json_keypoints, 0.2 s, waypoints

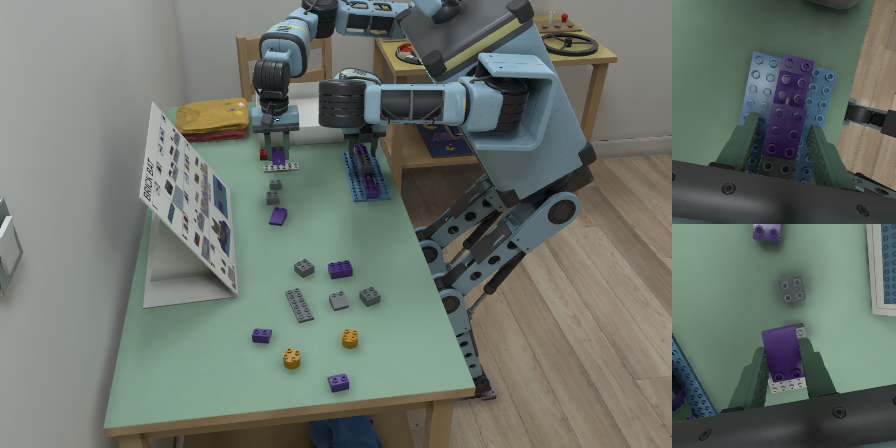R 540 22 109, 0 0 -100, 100 -1 0, 31. L 312 -82 43, 0 -30 -95, -100 0 0, 49. Base. Camera 559 1457 893, -9 -81 -57, -99 12 -1
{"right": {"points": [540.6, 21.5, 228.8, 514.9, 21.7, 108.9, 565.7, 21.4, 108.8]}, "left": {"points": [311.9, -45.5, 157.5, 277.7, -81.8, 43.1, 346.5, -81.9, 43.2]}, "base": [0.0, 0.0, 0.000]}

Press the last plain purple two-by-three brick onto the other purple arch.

{"right": {"points": [540.4, 21.7, 228.7, 529.8, 22.0, 108.7, 550.2, 22.0, 108.6]}, "left": {"points": [311.5, -44.7, 170.3, 277.7, -81.8, 56.0, 346.5, -81.9, 56.4]}, "base": [0.2, -0.4, -0.001]}
